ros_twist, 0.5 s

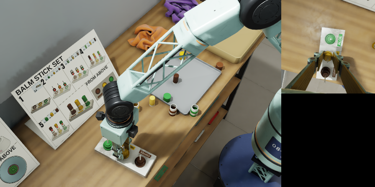R 629 -499 58, 0 0 -100, -99 -14 0, 38. Camera 1027 -110 1194, -47 -35 -81, -61 79 1

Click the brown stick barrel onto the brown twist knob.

twist: {linear: {x: 0.000, y: 0.000, z: 0.044}, angular: {x: 0.00, y: 0.00, z: 0.00}}
gripper: {position: 0.050}
